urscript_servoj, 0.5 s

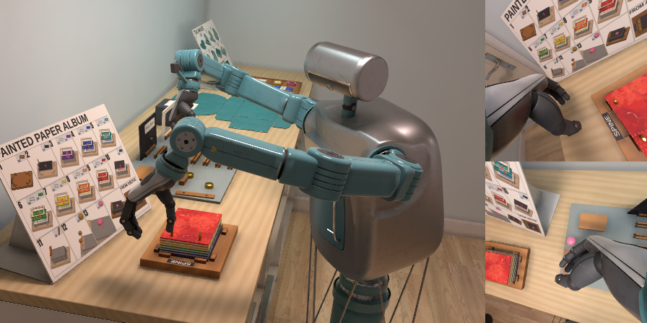R joints 121 53 -80 99 115 -86 111, 522 -157 174, -24 82 -52, 46 -37 -80, 16, tips 15 31 124, 21 62 125, 4 62 126. L joints 122 30 -94 52 97 -76 4, 703 261 121, -19 6 -98, -93 30 20, 50, tips 15 -14 124, 21 -79 125, 4 -79 125. Torso joints 154. Base. Camera 933 1384 717, -32 -88 -35, -95 31 9
servoj([2.1032, 0.9249, -1.3936, 1.7346, 2.0083, -1.5064, 1.9425]) # right
rq_move(213) # right
set_thumb([0.015, 0.031, 0.124]) # right
set_index([0.021, 0.062, 0.125]) # right
set_middle([0.004, 0.062, 0.126]) # right
servoj([2.1315, 0.5281, -1.6439, 0.8990, 1.6881, -1.3322, 0.0692]) # left
rq_move(122) # left
set_thumb([0.015, -0.014, 0.124]) # left
set_index([0.021, -0.079, 0.125]) # left
set_middle([0.004, -0.079, 0.125]) # left
set_torso([0.154])
set_base([0.000, 0.000, 0.0000])

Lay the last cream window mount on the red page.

servoj([2.1446, 1.2055, -1.3494, 1.7969, 1.9521, -1.5964, 1.6758]) # right
servoj([2.1311, 0.5284, -1.6444, 0.8999, 1.6875, -1.3318, 0.0697]) # left
set_base([0.000, 0.000, -0.0001])
